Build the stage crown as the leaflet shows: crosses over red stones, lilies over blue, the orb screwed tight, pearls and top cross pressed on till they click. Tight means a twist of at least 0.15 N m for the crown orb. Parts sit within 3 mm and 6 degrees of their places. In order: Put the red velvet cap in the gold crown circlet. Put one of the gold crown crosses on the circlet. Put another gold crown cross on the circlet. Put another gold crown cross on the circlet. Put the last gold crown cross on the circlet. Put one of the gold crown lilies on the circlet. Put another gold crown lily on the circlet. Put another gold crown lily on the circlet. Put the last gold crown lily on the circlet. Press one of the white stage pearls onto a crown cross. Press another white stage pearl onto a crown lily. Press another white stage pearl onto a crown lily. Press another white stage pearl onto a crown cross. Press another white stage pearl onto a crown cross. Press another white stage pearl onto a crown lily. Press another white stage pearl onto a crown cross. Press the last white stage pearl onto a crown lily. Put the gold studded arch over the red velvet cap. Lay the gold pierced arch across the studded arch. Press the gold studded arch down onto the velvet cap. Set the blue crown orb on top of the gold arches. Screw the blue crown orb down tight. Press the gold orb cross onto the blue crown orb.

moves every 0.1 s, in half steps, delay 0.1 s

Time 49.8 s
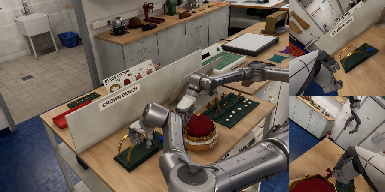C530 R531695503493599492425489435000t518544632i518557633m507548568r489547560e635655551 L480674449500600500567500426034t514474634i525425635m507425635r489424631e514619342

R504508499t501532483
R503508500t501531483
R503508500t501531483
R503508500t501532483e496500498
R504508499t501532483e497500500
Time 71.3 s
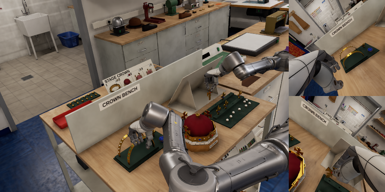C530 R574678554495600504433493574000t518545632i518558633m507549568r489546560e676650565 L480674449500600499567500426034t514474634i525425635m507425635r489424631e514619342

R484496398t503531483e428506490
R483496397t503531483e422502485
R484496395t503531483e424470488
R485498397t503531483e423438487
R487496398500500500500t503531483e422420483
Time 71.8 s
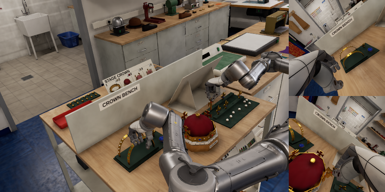C530 R569677526495600506433493574000t518545632i518558633m507549568r489546560e657647562 L480674449500600499567500426034t514474634i525425635m507425635r489424631e514619342

R487496398t503531483e420412477
R486508404t503531483e420416465
R487524414t503531483e426432463
R494546447t503531483e451482473
R500562479t503531483e477526488
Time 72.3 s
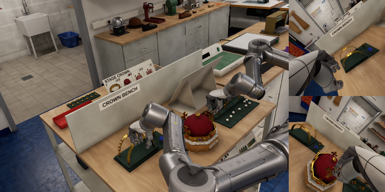C530 R565680500495600506433492574000t518545632i518558633m507549568r489546560e635626554 L480674449500600500567500426034t514474634i525425635m507425635r489424631e514620342

R504558499t503531483
R504538507t503531483
R503518503t503531483
Rt503531483
Rt503531483
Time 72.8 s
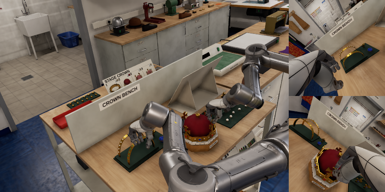C530 R565692500496600505433493574000t518545632i518558633m507549568r489546560e632632552 L480674450500600499567500426034t514474634i525425635m507425635r489424631e514619342

R503498500t503531483
R504500502t503531483
R505502503498504504500t503531483
R508506503498506507500t503531483
R507506502t503531483
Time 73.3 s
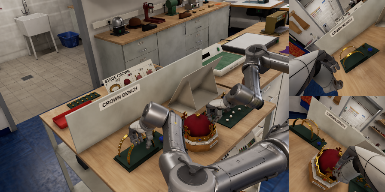C530 R565692500494600505435492575000t518545632i518558633m507549568r489546560e633633553 L480674449500600500567500426034t514474634i525425635m507425635r489424631e514619342

R504506502t503531483
R503506503t503531483
R501506504t503531483
R503506503t503531483
R504508499t503531483
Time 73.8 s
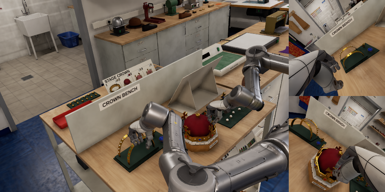C530 R565695501493600505436492576000t518545632i518558633m507549568r489546560e634635553 L480674449500600500567500426034t514474634i525425635m507425635r489424631e514619342

R503508497t503531483
R503508497t503531483
R503508500t503531483
R503508500t503531483
R503508500t503531483
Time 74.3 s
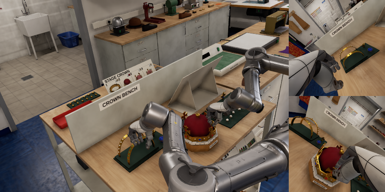C530 R565697501493600505436492576000t518545632i518558633m507549568r489546560e634637553 L480674449500600500567500426034t514474634i525425635m507425635r489424631e514619342

R504508499t503531483
R504506499t503531483
R503506500t503531483
R503504500t503531483
Rt503531483
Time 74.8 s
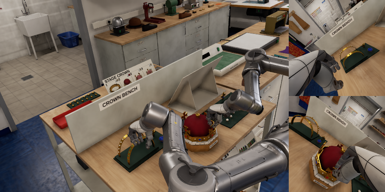C530 R565700501493600505436492576000t518545632i518558633m507549568r489546560e634639553 L480674449500600500567500426034t514474634i525425635m507425635r489424631e514619342

R504500499t503531483
Rt503531483
Rt503531483
Rt503531483
Rt502520491i504480490
Rt500503499i500496499
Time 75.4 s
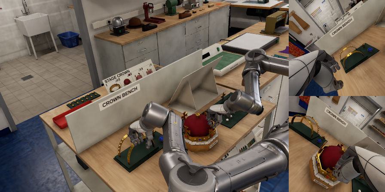C530 R565700501493600505436492576000t518545632i518558633m507549568r489546560e634640553 L480674449500600500567500426034t514474634i525425635m507425635r489424631e514619342

R503496500t500499500i501500500
Ri500501500
Rt500500499
Ri500500499
hold
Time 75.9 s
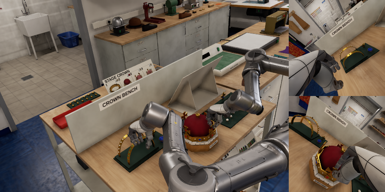C530 R565700501493600505436492576000t517543632i518560634m507549568r489546560e634639553 L480674449500600500567500426034t514474634i525425635m507425635r489424631e514619342

hold
Rt499496501i498507502m500499506r500498505
Rt499499501i499501501m500498511r500497510
Rt500506499i501493498m500499507r500498506
Rt501514495i503485494m500501499r500501499
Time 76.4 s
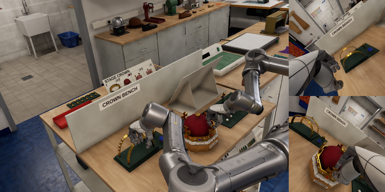C530 R565700501493600505436492576000t517540633i517564635m507547574r489544566e634639553 L480674449500600500567500426034t514474634i525425635m507425635r489424631e514619342

Rt499493502i499505502m500500502r500500503
Rt498490503i498508503m500500502
Rt498489503i498509503
Rt499496501i499503501m500500502
Rt500500499i500499500
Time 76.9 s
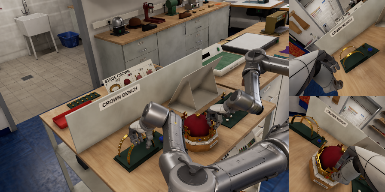C530 R565700501493600505436492576006t516535635i517566636m507547578r489543571e634639553 L480674449500600500567500426034t514474634i525425635m507425635r489424631e514619342

Rt500502499
hold
hold
R504474499e497476500
R504450502t500499500i500501499
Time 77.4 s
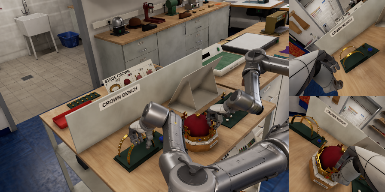C530 R565700501493600505436492576005t516535634i517566636m507547580r489543571e634639553 L480674449500600500567500426034t514474634i525425635m507425635r489424631e514619342

R514442517
R530448538i500501500
R546472563499500498500
R559500581e603490541
R564512587e614498534
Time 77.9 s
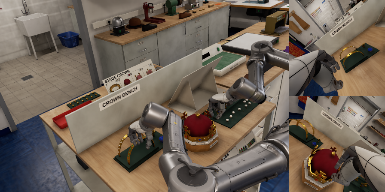C530 R570688509493600505436492576006t516534634i517566635m507547580r489543571e644631558 L480674449500600500567500426034t514474634i525425635m507425635r489424631e514619342

R564514587e617500529 Le498500501
R563514586e616496519
R563512586502498499500e618494512
R564516587e620496505
R563512589
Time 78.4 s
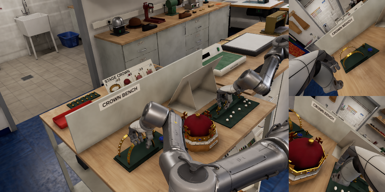C530 R587692533494600505435493575006t516534634i517566636m507547580r489543571e677629566 L480674449500600500567500426034t514474634i525425635m507425635r489424631e514618342

R563510589500500500500
R564514587
R564512587500500500500
R563512586e579480475
R561512587500500500500
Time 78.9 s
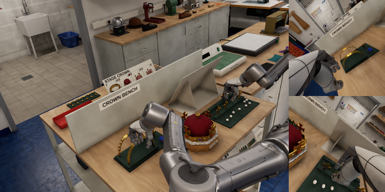C530 R603696558495600504434493575006t516534634i517566636m507547580r489543571e707627563 L480674449500600500567500426034t514474634i525425635m507425635r489424631e514619342

R561512587
R564512587500500500500
R564512587
R563512586500500500500
R560512586
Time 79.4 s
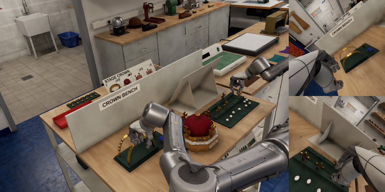C530 R620700582495600504434494575006t516534634i517566636m507547580r489543571e724622556 L480674449500600500567500426034t514474634i525425635m507425635r489424631e514619342

R558512580502500499500e516486489
R550510568e508488493
R535512547e506504498
R521516527e501510502
R510510512
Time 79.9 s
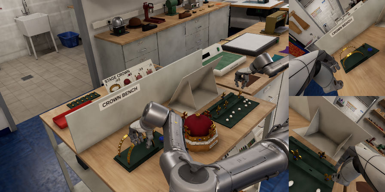C530 R633704602496600504433495574006t516534634i517566636m507547580r489543571e730620552 L480674450500600500567500426034t514474634i525425635m507425635r489424631e514619342

hold
hold
R500498497
hold
hold
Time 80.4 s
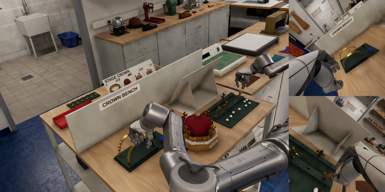C530 R634705604496600504434494575006t516534634i517566636m507547580r489543571e730621553 L480674450500600499567500426034t514474634i525425635m507425635r489424631e514619342

R500498497
hold
R500498497
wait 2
R500520497t500501500i500499500
R502542499t500502499i500497499
R502546499t501509498i502490497m500500498r500500498
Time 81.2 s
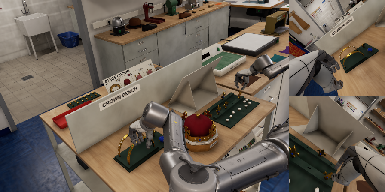C530 R634708603496600504434494575005t516535634i517566636m507547580r489543571e729622553 L480674449500600500567500426034t514474634i525425635m507425635r489424631e514619342

R502536499t500499500i500499500m500500501r500500501
R502518499t500505499i501495499m499500500r500500499
R502504499t501511496i502489496m500500497r500500497
Rt499498501i499504501m500500501r500500501
Rt499499500i499501500m500500502r500500502
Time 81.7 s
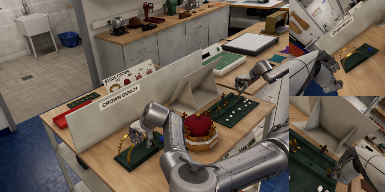C530 R634715604496600504434494575000t517542632i519557633m507547578r489543569e728627554 L480674450500600499567500426034t514474634i525425635m507425635r489424631e514619342

Rt501515495i502485494m500500499r500501500
Rt503531485i506469484m500500496r500500497
Rt504533482i507469481r500500497
Rt504533482m500500497r500500497
Rt504533482i507469481m500500497r500500497
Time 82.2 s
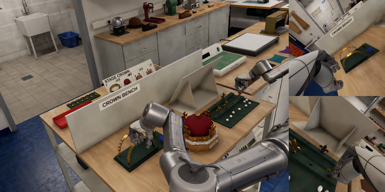C530 R634715604496600504434494575000t518544632i518556633m507547576r489544568e728627554 L480674450500600499567500426034t514474634i525425635m507425635r489424631e514619342

Rt504532483m500500497r500500497
Rt504532483m500500497r500501497
Rt504532483m500500497r500501497
R502494499t504532482m500500497r500501497
R502474499t504532483m500500497
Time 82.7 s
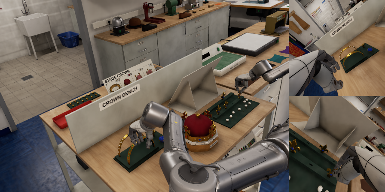C530 R634715604496600504434494575000t518544632i518556633m507547571r489545563e728627554 L480674450500600499567500426034t514474634i525425635m507425635r489424631e514619342

R500450497t504532483m500501497r500501498
R492430491500496500500t504532483
R480420480500494500500t504532483m500501499r499501499
R458432463500490500500t504532483
R433450447500484500500t504532483e468482515
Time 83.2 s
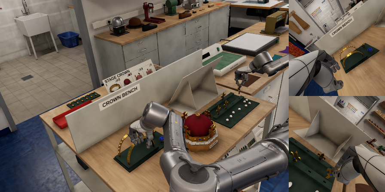C530 R631699601496600504431494572000t518544632i518556633m507549568r489546560e730620552 L480674449500600499567500426034t514474634i525425635m507425635r489424631e514619342

R421466439500482500500t504532483
R419474435500484500500t504532483
R418478435500484500500t504532483
R418476435498484501500t504532483
R419478433498484501500t504532483e437502525
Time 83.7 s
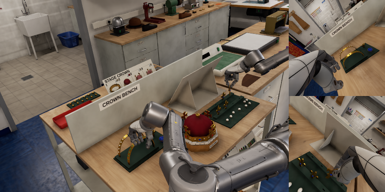C530 R609691584495600504421494561000t518544632i518556633m507549568r488546560e719618557 L480674450500600499567500426034t514474634i525425635m507425635r489424631e514619342

R420478434500484500500t504532483e430496523
R420478434500482500500t504532483e426498521
R418476436498482501500t504532483e423498518
R418476436500484503500t504532483e421496515
R420478434501484502500t504532483e420498514
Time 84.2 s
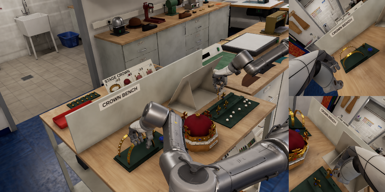C530 R586686566494600502412494547000t518544632i518556633m507549568r488546560e701618563 L480674449500600499567500426034t514474634i525425635m507425635r489424631e514619342

R420476434501484502500t504532483
R421476436500484503500t504532483
R420476434498484501500t504532483
R420478434500484500500t504532483e408488494
R420476437501484502500t504532483
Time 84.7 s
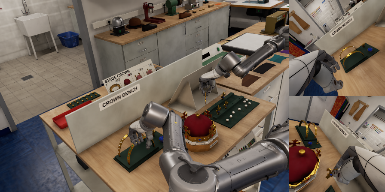C530 R564680548494600501406494534000t518544632i518556633m507549568r488546560e678617565 L480674449500600499567500426034t514474634i525425635m507425635r489424631e514619342

R421476436501484502500t504532483
R421476436500484503500t504532483
R421476436500484503500t504532483e411490476
R421478436500484503500t504532483e412486470
R423484437500484503500t504532483
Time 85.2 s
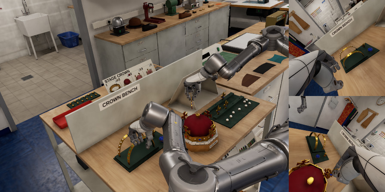C530 R541674530493600501402493519000t518544632i518556633m507549568r488546560e654613560 L480674449500600499567500426034t514474634i525425635m507425635r489424631e514619342

R433514444501484502500t504532483
R447546456501486502500t504532483
R472570477500490503500t504532483
R496578495500494503500t504532483
R504564505t504532483
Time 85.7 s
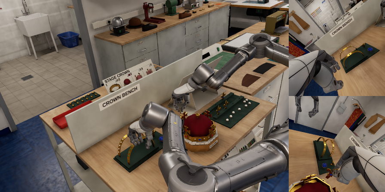C530 R526684518493600501400493506000t518544632i518556633m507549568r488546560e636619553 L479674449500600500567500426034t514474634i525425635m507425635r489424631e514619342

R501542504500498503500t504532483e490532498
R500520500t504532483
Rt504532483
Rt504532483
Rt504532483
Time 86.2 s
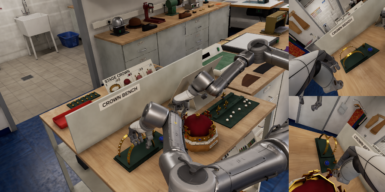C530 R526692519492600500400492505000t518544632i518556633m507549568r488546560e635627554 L480674449500600500567500426034t514474634i525425635m507425635r489424631e514619342

Rt504532483
Rt504532483
R506498500t504532483
R507498502t504532483
Rt504532483
